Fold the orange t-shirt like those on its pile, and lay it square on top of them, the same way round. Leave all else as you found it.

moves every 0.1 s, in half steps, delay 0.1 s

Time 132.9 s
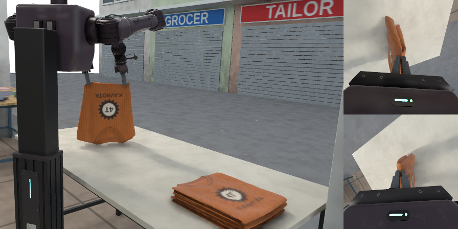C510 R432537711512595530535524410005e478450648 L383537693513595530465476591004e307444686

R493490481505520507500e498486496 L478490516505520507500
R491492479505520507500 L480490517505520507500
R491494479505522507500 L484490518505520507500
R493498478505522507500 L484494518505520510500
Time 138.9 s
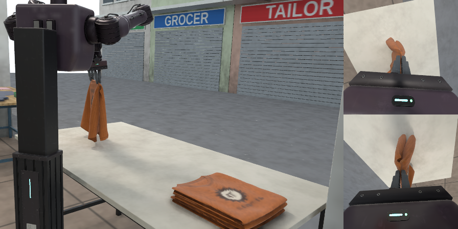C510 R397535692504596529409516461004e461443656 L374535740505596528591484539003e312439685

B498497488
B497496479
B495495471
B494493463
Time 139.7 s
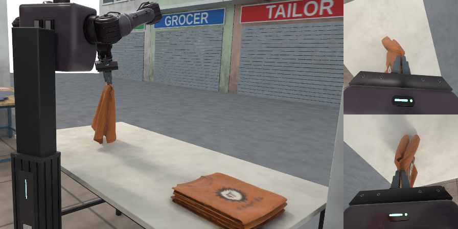C510 R418535681509596528404516476004e475443635 L403535733509596527596484523003e333439689

B488487432
B488487428
B487486425
B487485422
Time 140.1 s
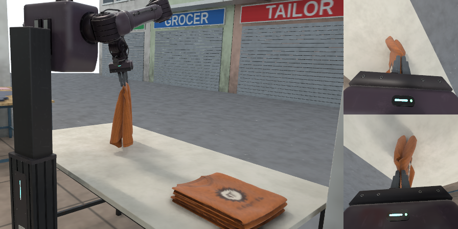C510 R437535666514596526401516494004e487443607 L432535720514596525599484506003e359439689

B486485420
B486485419
B486485419
B486485419
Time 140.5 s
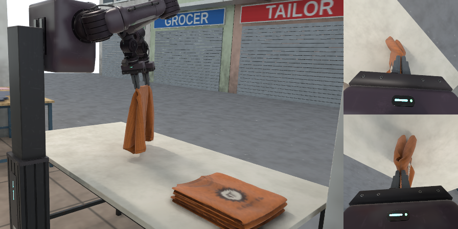C510 R459535641519596522403516517004e493443571 L467535694519596521597484482003e388439681

B487485421
B487486424
B487487427
B488487431
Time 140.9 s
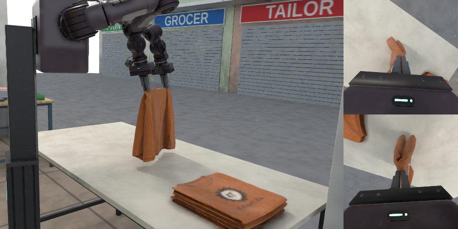C510 R476535607525596516411516543004e490443535 L498535655524596515589484456003e415439667

B490488436
B490489441
B491490447
B493491454
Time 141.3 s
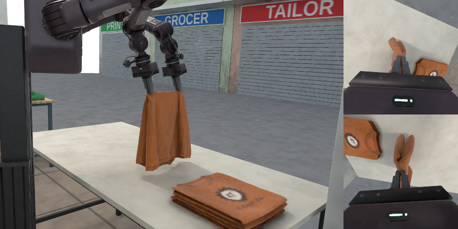C510 R481535580527596511422516560004e481443507 L513535623527596510578484440003e434439651

B494492462
B495494469
B496496477
B498497485
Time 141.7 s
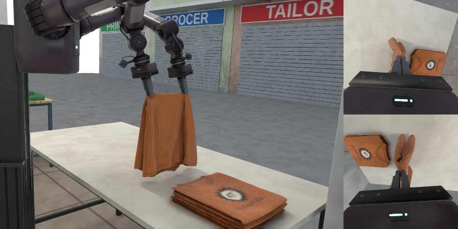C510 R482535564528596508429516569004e473443490 L518535603528596507571484431003e445439639

L497498503
hold
hold
hold
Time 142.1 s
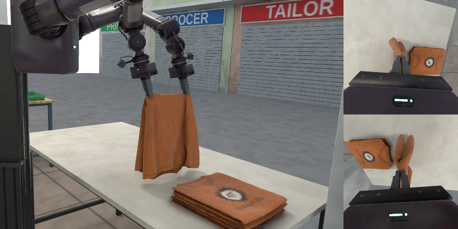C510 R482535559529596506432516571004e471443487 L520535597528596506568484429003e447439636

hold
hold
hold
hold
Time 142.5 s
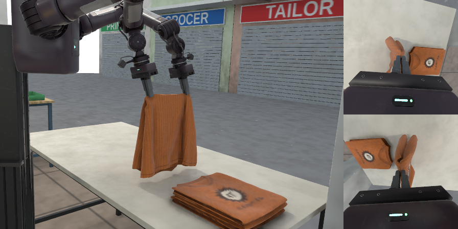C510 R482535559529596506432516571004e471443487 L520535598528596505568484429003e446439637

hold
hold
hold
hold
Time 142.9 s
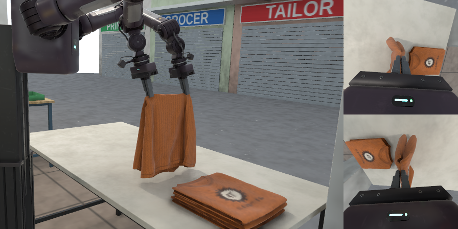C510 R482535559529596506432516571004e471443487 L520535597528596505568484429003e447439637

hold
hold
hold
hold
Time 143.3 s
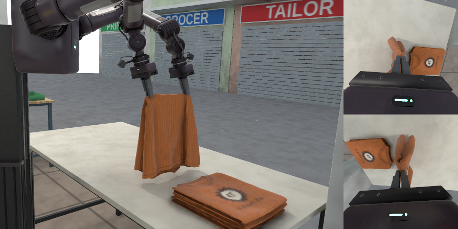C510 R482535559529596506432516571004e471443487 L520535597528596505568484429003e447439637

hold
hold
hold
hold
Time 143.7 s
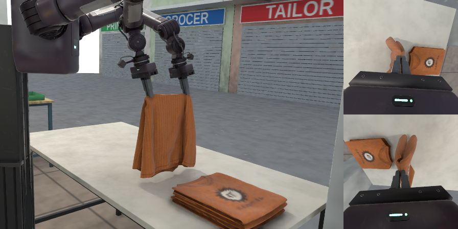C510 R482535559529596506432516571004e471443487 L520535598528596505568484429003e447439637

hold
hold
hold
hold
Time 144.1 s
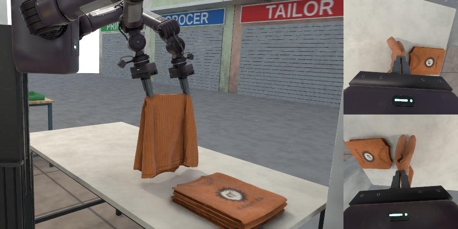C510 R482535559529596506432516571004e471443487 L520535597528596505568484429003e447439637

hold
hold
hold
hold
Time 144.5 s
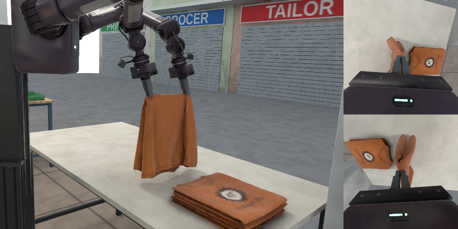C510 R482535559529596506432516571004e471443487 L520535597528596505568484429003e447439637

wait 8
R493500505 L492500501
R491504511502502501500 L486502504502502501500
R488506514 L482504508
R484508515499502502500 L482508511499500502500
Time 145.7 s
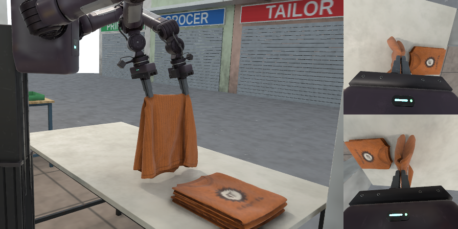C510 R481535560528596506432515572004e471443488 L519536598528596506568485428003e446439637

R480512517 L481512515497500503500
R477514520500500503500 L477516520
R477516520499500504500 L476520522500500503500
R476520522499500504500 L474522520499500504500
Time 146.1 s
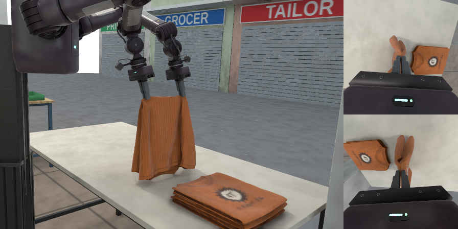C510 R478538564527596506432515572004e472445494 L515538602526596505568485428003e444440641

R475524523499502504500 L473522522499500504500e494520522
R473526525499502504500 L475524523499502504500e495528524
R472528526499500504500 L473528525499502504500e493530526
R472530526499500504500 L471528525499500504500e492522522
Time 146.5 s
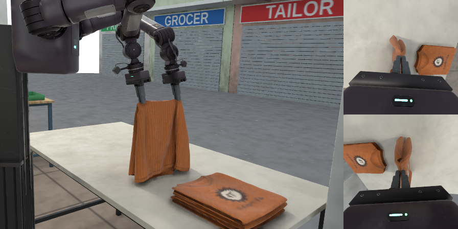C510 R473544570523597504432513572004e473449501 L510544607523597504568487428003e442444647

R471532525499500504500 L471532525499500504500
R472534523499500504500 L472534526499500504500e493528520
R472536523500502506500 L473536525499500504500e493538523
R471538525500502506500 L473538525499500507500
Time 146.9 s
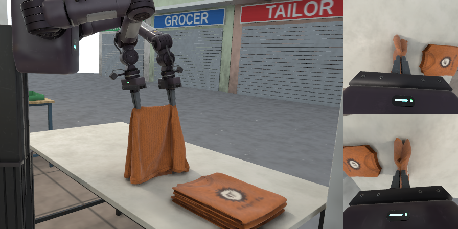C510 R468550576520598503431512572004e472454510 L505551612520598503568488428003e439449653

R472540523500500506500 L473540525
R473538522 L473540522499500504500e493530515
R476536519499500504500 L474538520499502504500e490536518
R477536517500502506500 L477536520500502506500e491540516
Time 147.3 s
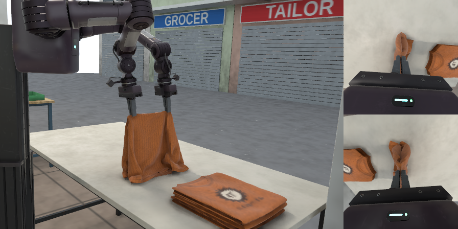C510 R462559582516599502431509572004e471461517 L499560618516599502569491428003e437455657

R477536517500502506500 L479534518500500506500e495542512
R480534517e494536519 L481534515
R483530514500500503500e495542512 L484530512500500503500e496516505
R486528509500500503500e495536509 L485524511500500503500
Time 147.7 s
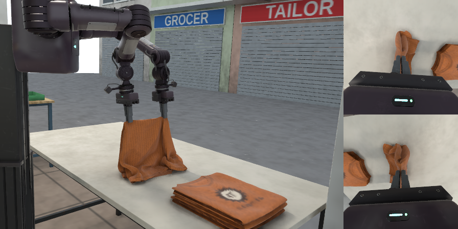C510 R458567586513599502432507573004e470467523 L495568623512599501569493428003e435463661

R489522506500500503500 L489518506500500503500
R490516505 L490514505
R493508502 L492508501
hold
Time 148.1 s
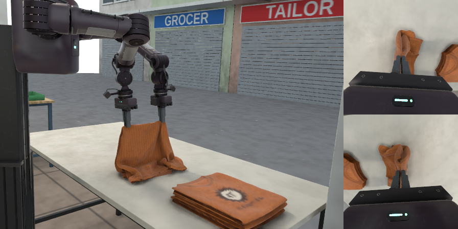C510 R455574589510599502431506573004e469473525 L493574626509600501569494428003e435465661

R497498497502500501500
hold
hold
hold
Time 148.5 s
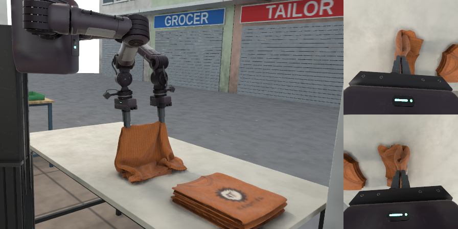C510 R455574589510599502431505572004e469473525 L492574626509600501569494428003e434465661

hold
R500498497
L500498497 B500501500
R501498496 L501498496 B499502500
R502498494 L501498493 B498502500
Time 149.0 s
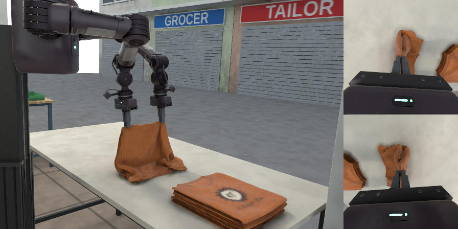C510 R455574590510599502431505572004e469473525 L492574626510600501569494428003e434465661

R502498491 L501498493 B498503500
R505498488 L504496490 B497504500
R508500488 L506498490 B496505500
R508500488 L508498488 B496505500
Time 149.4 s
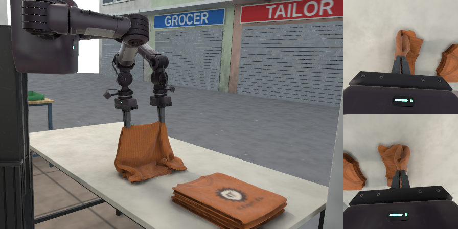C510 R455574589510599502431505573004e468473525 L492574626509600501569494428003e434465662

R506498487 L509498487 B496506500
R509498487 L510498485 B495507500
R512498484 L512498484 B494508500
R512498484 L512496484 B494509500
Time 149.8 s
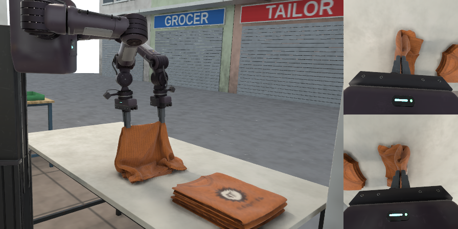C510 R455574589510599502431505572004e467473524 L492575626509600501569494428003e434466662

R513498482 L512496484 B494509501
R514498481 L513498482 B494509501
R516498479 L514500481 B493510500
R517498478 L517498478 B492511500
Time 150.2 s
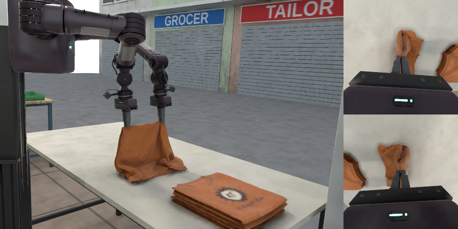C510 R455574590510599502431505572004e465472524 L492574627509600501569494428003e434466662

R517498478 L517496478 B492511500
R517498478 L517496478 B492512500
R517500478e506488481 L517498478 B491512500
R518500476e504492483 L518498476 B491512500
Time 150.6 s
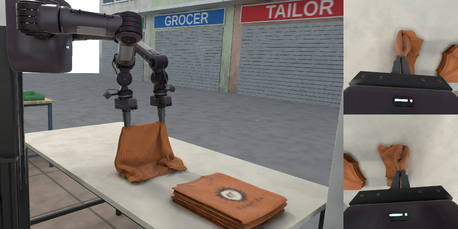C510 R455574590510599502431505572004e463472524 L492574626509600501569494428003e434467663

R519498475e506496478 L518498476 B491513501
R521498473 L519498475 B491514500
R521498476 L521498476 B491513500
R521498476 L522496474 B490513500
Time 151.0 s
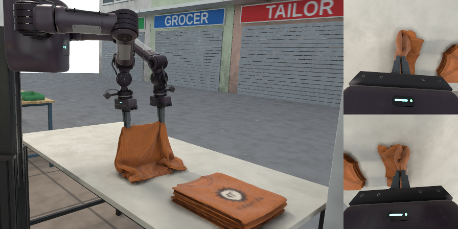C510 R455574590510599502431505572004e459470524 L492575627509600501569495428003e433468663

R521500473 L521498473 B490514501
R519498472 L521498473 B490514500
R519498475 L519498475 B490514500
R522498474 L519498475 B490514500
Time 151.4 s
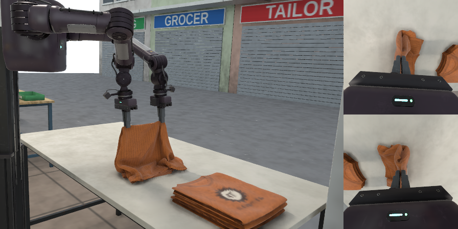C510 R455574590510599502431505572004e455469524 L492574627509600501569494428003e431469662

R522498474 L521498476 B491514501
R521498476 L521498476 B491513501
R521500476 L519498475 B490513500
R521498473e500490484 L519498475 B490514500
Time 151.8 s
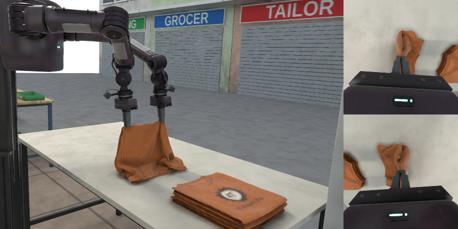C510 R455574590510599502431505572004e450468525 L492575627509600501569495428003e429471661

R518498473e500490484 L519496475 B491514500
R517498478 L517496478 B491513500
R520498477 L518498479 B491512500
R520500477 L517500478 B491512500
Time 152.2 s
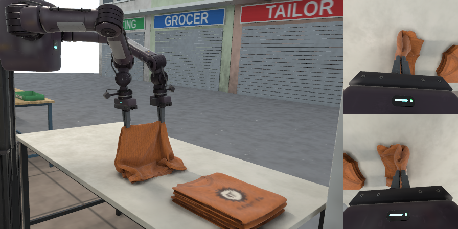C510 R455574590510599502431505572004e445466526 L492574627509600501569495428003e427472659

R520498477 L517496478 B492512500
R516498479 L516498479 B492511500
R516498482 L516498482 B492510501
R516498482 L513498482 B493510501
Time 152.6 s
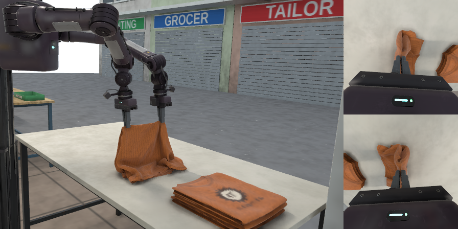C510 R455574590510599502431505572004e441466526 L492575627509600501569495428003e424474656

R513498482 L512498484 B494510500
R512498484 L510498485 B494509500
R512498486 L510498485 B494509500
R510498485 L509498487 B494508500
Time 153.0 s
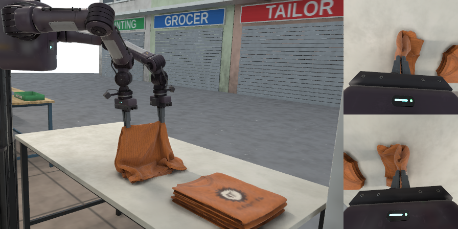C510 R455574591510599502431505572004e437465527 L492575627509600501569495428003e421476652

R509500487 L506498490 B495507500
R508498488 L505496491 B495506500
R506498490 L504496490 B496506500
R505498491 L502498491 B497505500
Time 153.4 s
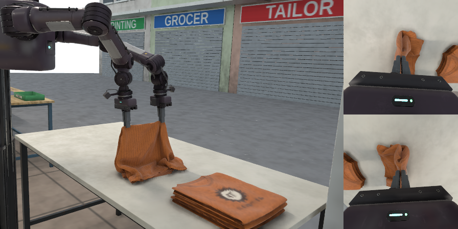C510 R455574591510599502431505572004e434465528 L492574627509600501569494428003e419478648

R505500494 L500498494 B497504500
R505500494 L498498496 B497503500
L497498497 B498502500
R497498497
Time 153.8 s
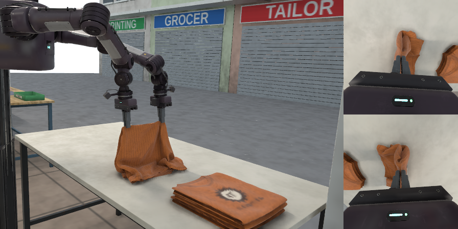C510 R455574591510599502431505572004e432465528 L492575627509600501569495428003e417479645

R498498499 B500501500
hold
hold
L492496503
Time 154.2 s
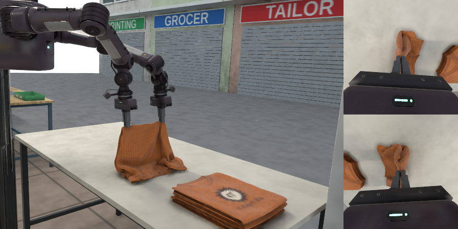C510 R455574591510599502431505572004e432465528 L492575627509600501569495428003e416480644

hold
hold
hold
hold
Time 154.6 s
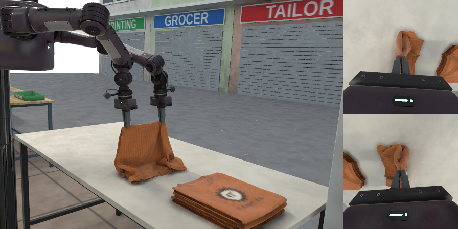C510 R455574591510599502431505572004e432465528 L492574627509600501569495428003e416480644

L493496502
R496500502 L489498504
R493504505 L481504510
R488508511499502502500 L476508516499502502500
R483512517 L473512519
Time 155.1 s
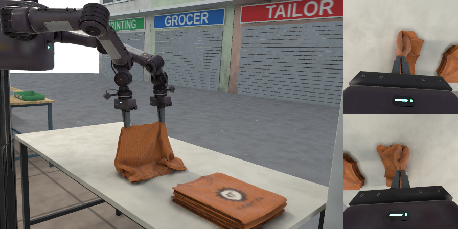C510 R454575591510599502431505572004e432466529 L492575628509600502569495428003e416479646

R477516520500500503500 L472516520500500503500
R475520523 L471518525
R473524522502502501500 L468522525500500503500
R472526523500502503500 L467526529500500503500
